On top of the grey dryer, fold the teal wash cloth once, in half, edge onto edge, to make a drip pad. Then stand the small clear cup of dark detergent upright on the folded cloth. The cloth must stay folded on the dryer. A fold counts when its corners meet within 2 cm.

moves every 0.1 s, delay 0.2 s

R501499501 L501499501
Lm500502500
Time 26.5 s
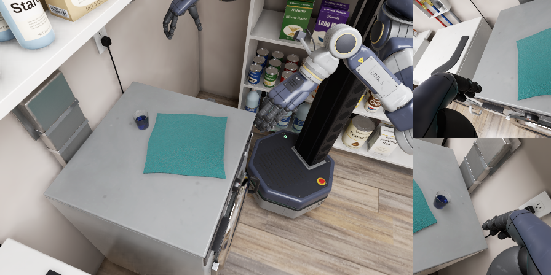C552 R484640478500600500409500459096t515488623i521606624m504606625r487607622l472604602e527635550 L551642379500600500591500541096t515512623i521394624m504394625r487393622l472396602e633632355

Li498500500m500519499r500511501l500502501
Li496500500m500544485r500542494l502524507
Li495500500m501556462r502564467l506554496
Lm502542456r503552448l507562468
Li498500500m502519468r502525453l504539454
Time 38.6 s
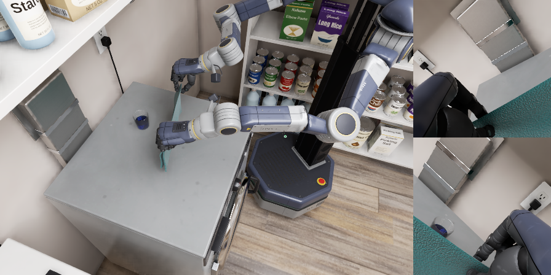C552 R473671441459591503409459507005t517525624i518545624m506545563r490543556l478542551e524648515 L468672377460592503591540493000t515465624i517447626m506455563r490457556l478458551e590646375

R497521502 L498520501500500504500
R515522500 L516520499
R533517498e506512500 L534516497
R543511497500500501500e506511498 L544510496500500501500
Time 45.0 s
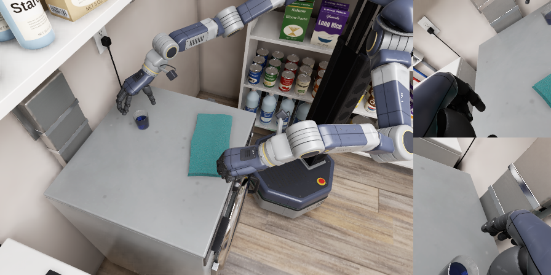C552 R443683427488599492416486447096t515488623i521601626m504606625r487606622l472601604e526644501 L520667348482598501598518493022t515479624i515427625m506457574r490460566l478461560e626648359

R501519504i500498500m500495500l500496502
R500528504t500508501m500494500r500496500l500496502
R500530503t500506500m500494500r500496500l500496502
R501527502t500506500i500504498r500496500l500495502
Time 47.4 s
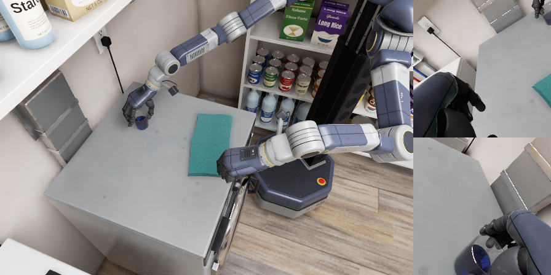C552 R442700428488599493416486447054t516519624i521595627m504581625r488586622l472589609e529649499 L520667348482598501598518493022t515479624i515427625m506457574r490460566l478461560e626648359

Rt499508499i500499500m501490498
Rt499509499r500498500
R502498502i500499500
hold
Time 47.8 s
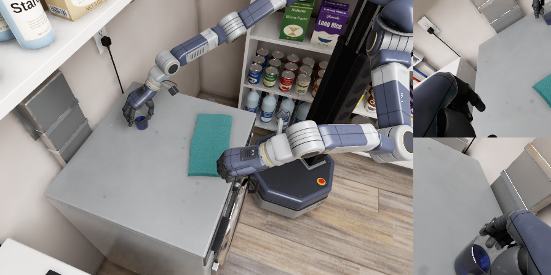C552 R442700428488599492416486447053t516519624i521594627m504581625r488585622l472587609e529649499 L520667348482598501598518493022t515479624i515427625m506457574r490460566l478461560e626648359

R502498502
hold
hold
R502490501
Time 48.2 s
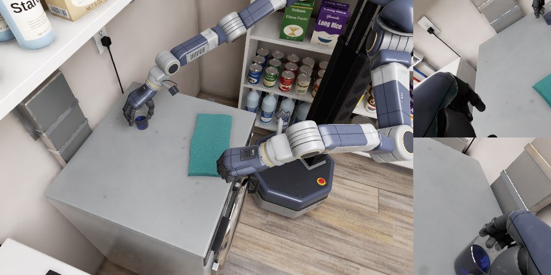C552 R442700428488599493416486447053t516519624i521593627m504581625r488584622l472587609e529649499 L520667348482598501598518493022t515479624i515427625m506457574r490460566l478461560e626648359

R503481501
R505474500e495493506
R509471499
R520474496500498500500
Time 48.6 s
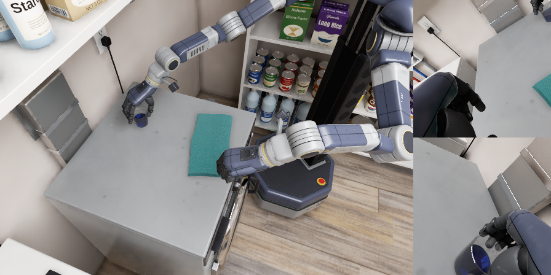C552 R443694428488599492416486447053t516519624i521593627m504581625r488584622l472587609e527648501 L520667348482598501598518493022t515479624i515427625m506457574r490460566l478461560e626648359

R532481491500495500500
R541490488500493500500
R546497486500492499500
R548500485500491499500
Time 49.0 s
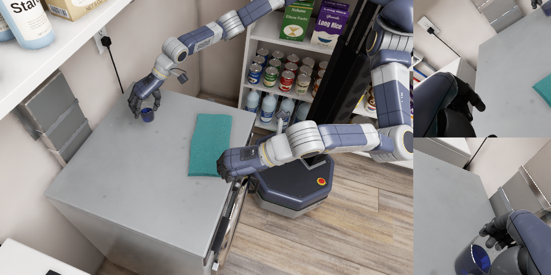C552 R455685424488599491420485442053t516519624i521593627m504581625r488584622l472587609e528653506 L520667348482598501598518493022t515479624i515427625m506457574r490460566l478461560e626648360

R548500484500491500500
R548500485500491500500e507512502
R548500485500491499500e506510501
R548500485500492499500e506509498
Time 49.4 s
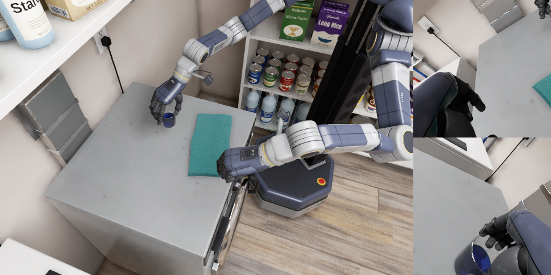C552 R476685417489599490428485432053t516519624i521593627m504581625r488584622l472587609e532660509 L520667348482598501598518493022t515479624i515427625m506457574r490460566l478461560e626648360

R548500485500492499500t498510498l500499500
R546500486500491500500
R543502487500492500500
R536508489500494499500
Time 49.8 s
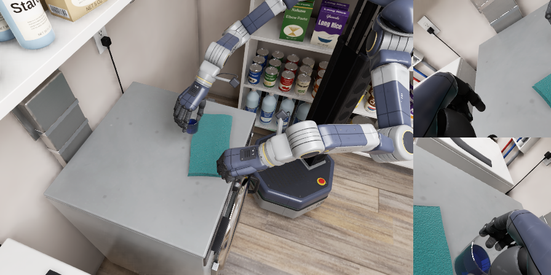C552 R497686410491599489437485424053t515519624i521593627m504581625r488584622l472586609e535664508 L520667348482598502598518493022t515479624i515427625m506457574r490460566l478461560e626649359

R528514492500495499500
R516519496
R507520499
R503517501500500500500
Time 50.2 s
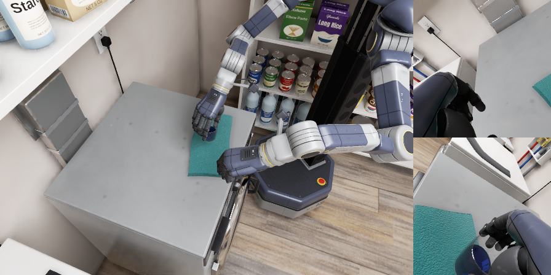C552 R509691406492599488442486419053t515519624i521593627m504581625r488584622l472586609e539668507 L520667348482598501598518493022t515479624i515427625m506457574r490460566l478461560e626648359

R502511501
R502505501
hold
hold
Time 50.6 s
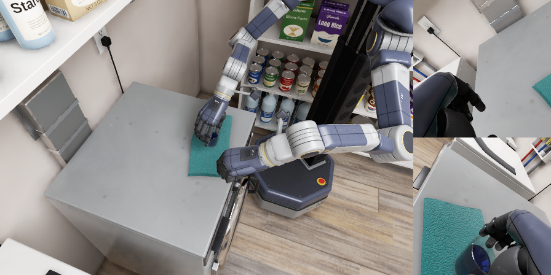C552 R509697405492599489442486419053t515519624i521593627m504581625r488584622l472586609e541671508 L520667348482598501598518493022t515479624i515427625m506457574r490460566l478461560e626648359

hold
hold
R500499501
R499499501
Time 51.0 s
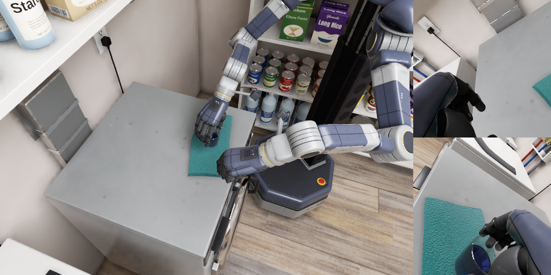C552 R510697405492599489442486419053t515519624i521593627m504581625r488584622l472586609e541671508 L520667348482598501598518493022t515479624i515427625m506457574r490460566l478461560e626649359

hold
hold
hold
Rt500505499m500495499
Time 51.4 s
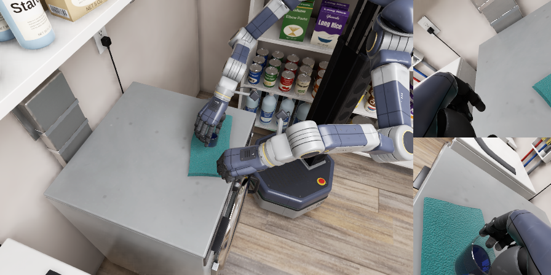C552 R509697405492599489442486419053t515519624i521593627m504581625r488584622l472586609e541670508 L520667348482598501598518493022t515479624i515427625m506457574r490460566l478461560e626649359

Rt501500500m500499500
Rt500499500i500502500m500502500r500502500l500502500
Rt500498500i500503500m500503500r500503500l501500501
Rt499497500i500504499m500504500r500505500l500504500
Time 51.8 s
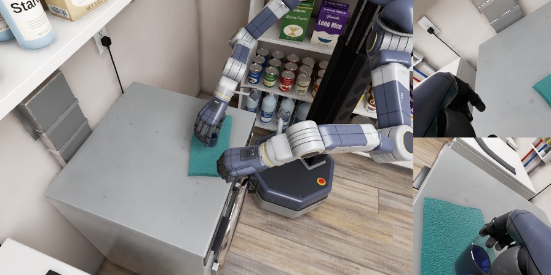C552 R509697405492599489442486419055t515517624i521594627m504582626r488584622l472586609e541670508 L520667348482598501598518493022t515479624i515427625m506457574r490460566l478461560e626649359

Rt500487500i500505499m500511500r500508500l500507498
Rt500484500i500507498m500511500r500508500l500508497
Rt500486500i500509497
hold
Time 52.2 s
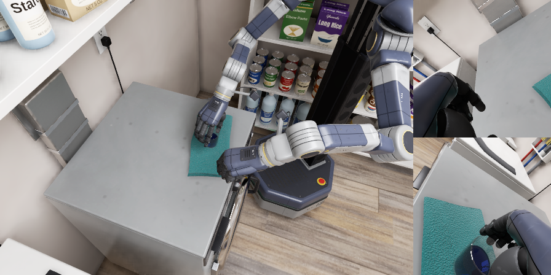C552 R509697405492599489442486419073t515507624i521598627m504592626r488592622l472593608e541670508 L520667348482598501598518493022t515479624i515427625m506457574r490460566l478461560e626649359

Ri500503499
R501494501i500501500
R501483501i500499500e493491498
R502469502i500497499e489487497
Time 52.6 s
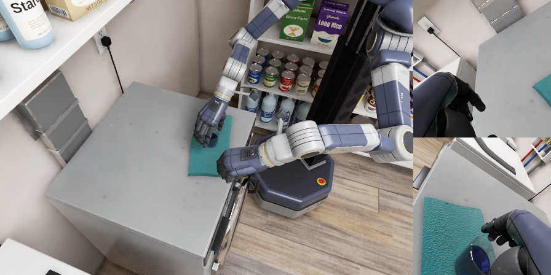C552 R509696405492599489442486419083t515499624i521600626m504595625r487595622l472594607e541670508 L520667348482598501598518493022t515479624i515427625m506457574r490460566l478461560e626649359

R503459505i500495499e488485496
R508458513i500496499e490489500
R516463525e494497509
R523470534e499503515
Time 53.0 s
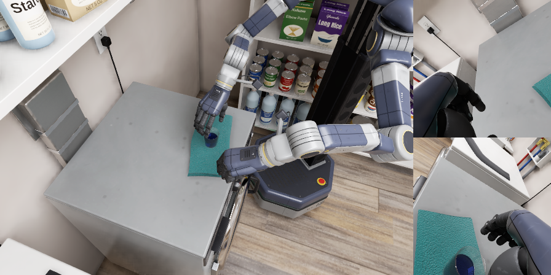C552 R511681407492599488442486420080t515499624i521595625m504595625r487595622l472594607e537665507 L520667348482598501598518493022t515479624i515427625m506457574r490460566l478461560e626648360

R527474538e501505517
R526478536
R522482531
R515488522
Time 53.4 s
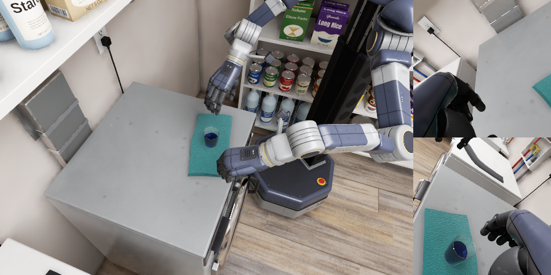C552 R521669422491599488442485420080t515499624i521595625m504595625r488595622l472594607e537667514 L520667348482598501598518493022t515479624i515427625m506457574r490460566l478461560e626648359

R507495511
hold
hold
hold
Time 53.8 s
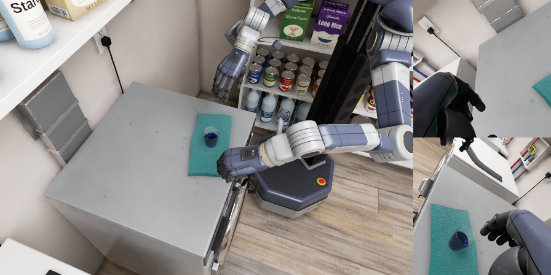C552 R525666428492599488442486420080t515499624i521595625m504595625r487595622l472594607e537668516 L520667348482598501598518493022t515479624i515427625m506457574r490460566l478461560e626648359

hold
hold
hold
hold
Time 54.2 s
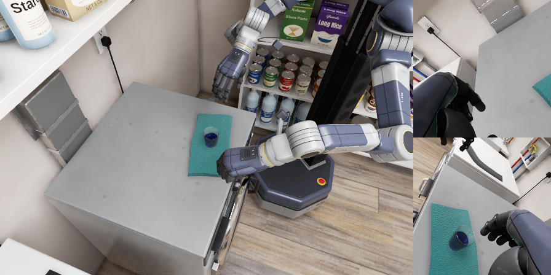C552 R525666428492599489442486419080t515499624i521595625m504595625r487595622l472594607e537668516 L520667348482598501598518493022t515479624i515427625m506457574r490460566l478461560e626648359

hold
hold
hold
hold
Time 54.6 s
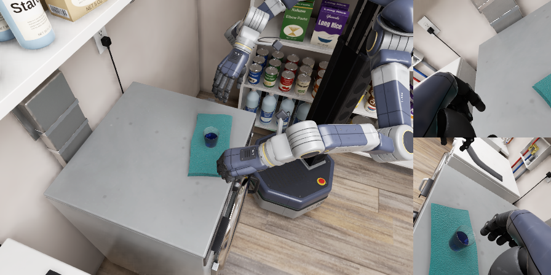C552 R525666428492599489442486419080t515499624i521595625m504595625r487595622l472594607e537668516 L520667348482598501598518493022t515479624i515427625m506457574r490460566l478461560e626648359

hold
hold
hold
hold
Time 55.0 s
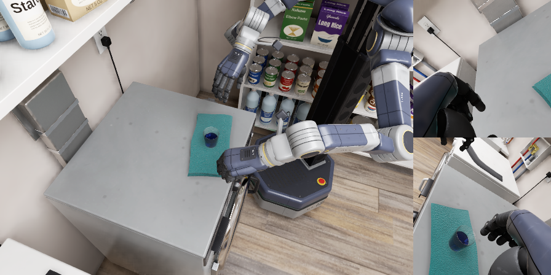C552 R525666428492599489442486419080t515499624i521595625m504595625r487595622l472594607e537668516 L520667348482598501598518493022t515479624i515427625m506457574r490460566l478461560e626648359

hold
hold
hold
hold
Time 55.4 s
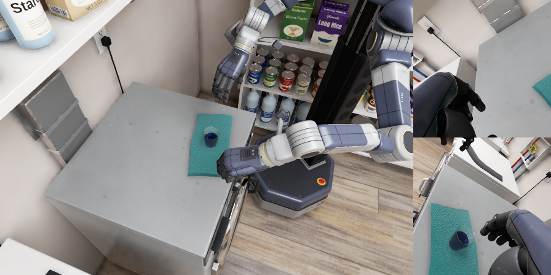C552 R525666428492599489442486419080t515499624i521595625m504595625r487595622l472594607e537668516 L520667348482598501598518493022t515479624i515427625m506457574r490460566l478461560e626648359

done
